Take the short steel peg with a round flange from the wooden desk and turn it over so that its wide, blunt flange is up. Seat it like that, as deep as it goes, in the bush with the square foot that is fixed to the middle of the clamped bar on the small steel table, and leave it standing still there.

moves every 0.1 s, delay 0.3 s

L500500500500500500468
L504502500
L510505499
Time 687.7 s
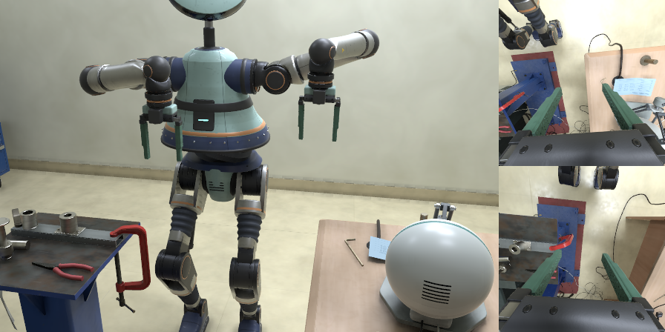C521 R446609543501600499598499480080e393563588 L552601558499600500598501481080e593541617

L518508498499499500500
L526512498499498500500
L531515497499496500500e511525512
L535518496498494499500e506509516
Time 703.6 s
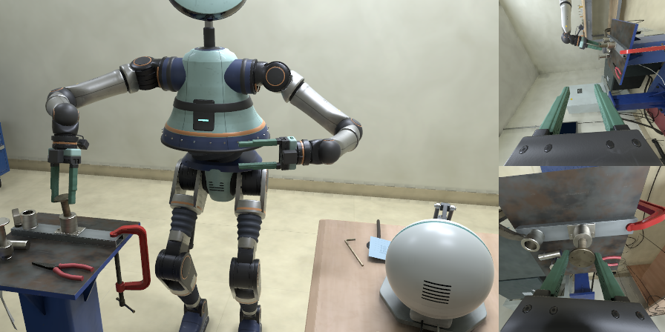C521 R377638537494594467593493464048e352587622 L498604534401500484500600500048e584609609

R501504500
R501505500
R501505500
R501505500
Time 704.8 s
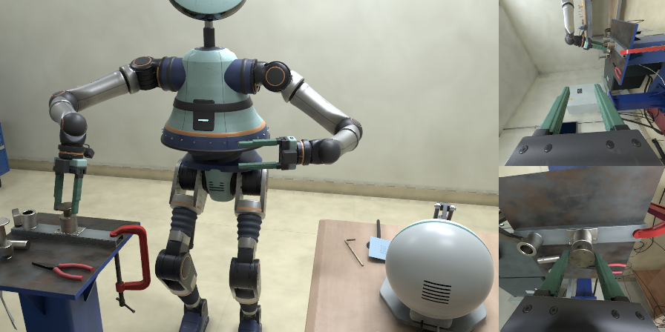C521 R378645537488594469593500464048e354589619 L498604534401500484500600500048e584609609

R501505500
R501505500
R501505500
R501507500
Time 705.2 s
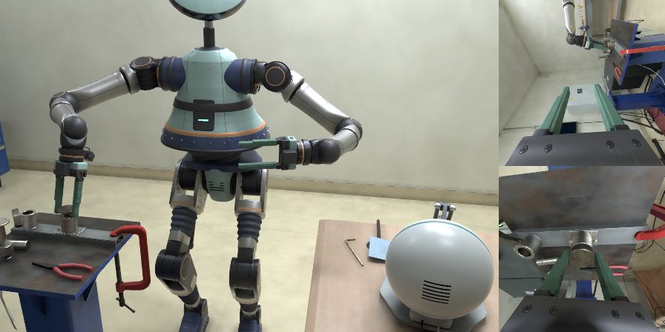C521 R377647537488594469593500464048e354590619 L498604534401500484500600500048e584609609

R501509500
R500501499500500500500
R500501500
hold
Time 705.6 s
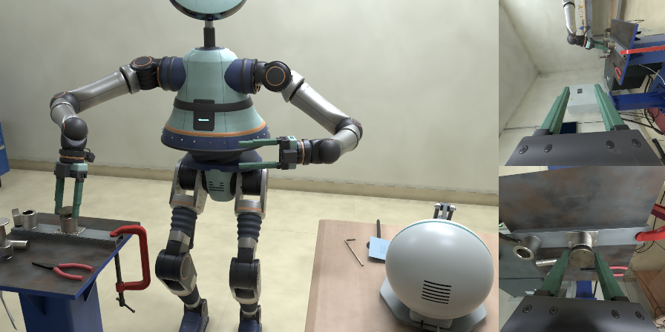C521 R377648537488594469593500464048e355590619 L498604535401500484500600500048e584609609

hold
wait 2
R500501500500500500518
hold
R500500500
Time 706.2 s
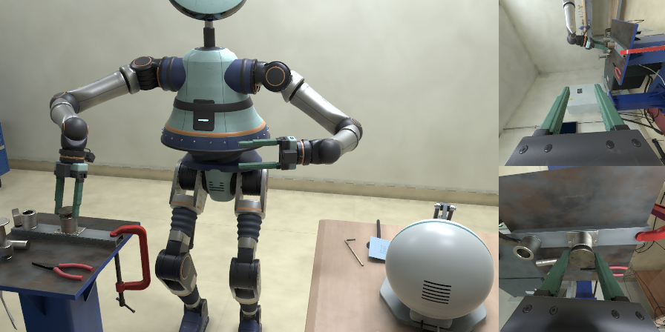C521 R377648537488594469593500464048e355590619 L498604534401500484500600500048e584609609

hold
hold
R500496500
R500490500
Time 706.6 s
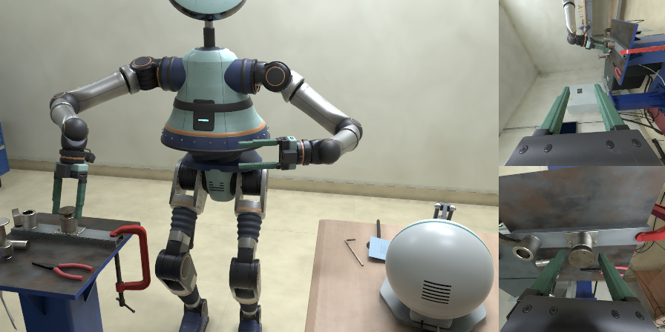C521 R378648537488594469593500464066e355590619 L498604534401500484500600500048e584609609

R501482502
R501474504
R502466508
R505461513
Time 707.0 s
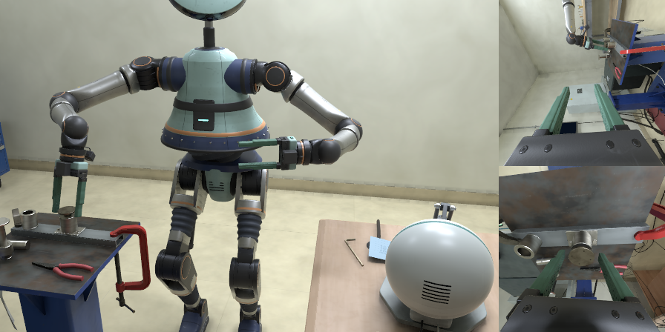C521 R378646537488594469593500464066e354589619 L498604534401500484500600500048e584609609

R506462515
R505467514
R505475512
R504482510
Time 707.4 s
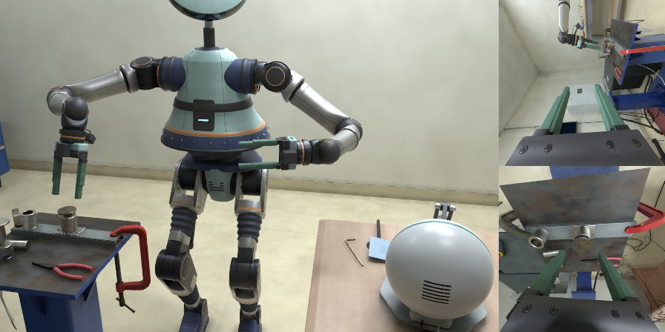C521 R379632540488594469593500464066e352584621 L498604534401500484500600500048e584609609

R502490506
hold
R500500500
hold
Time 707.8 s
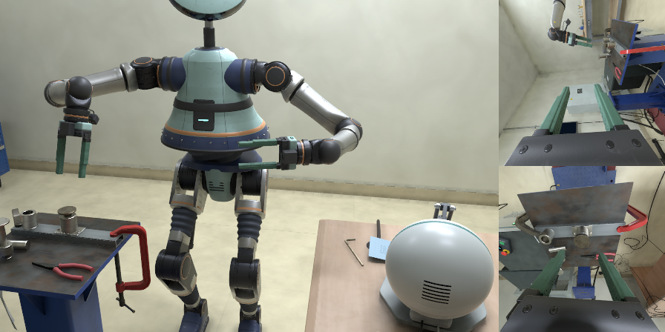C521 R381621546488594469593500464066e350580622 L498604534401500484500600500048e584609609

hold
hold
hold
R500501500
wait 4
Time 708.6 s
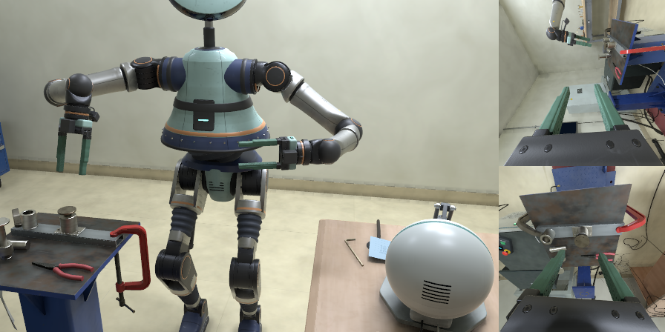C521 R381620546488594469593500464066e350580622 L498604534401500484500600500048e584609609

hold
hold
hold
hold
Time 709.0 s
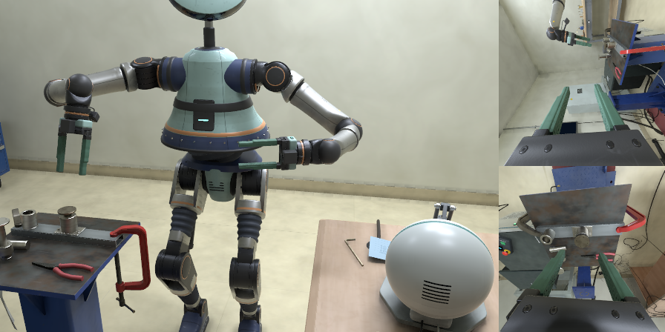C521 R381620546488594469593500464066e350580622 L498604534401500484500600500048e584609609

hold
hold
hold
hold
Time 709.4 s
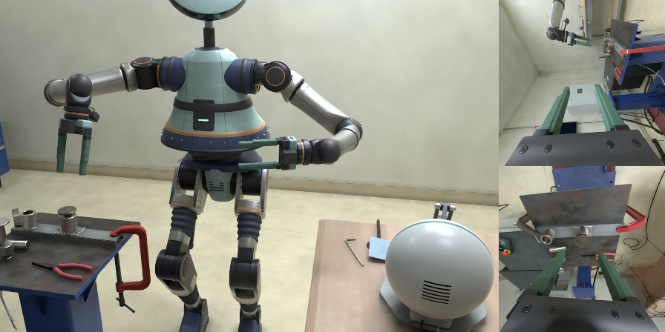C521 R381620546488594469593500464066e350580622 L498604534401500484500600500048e584609609

done
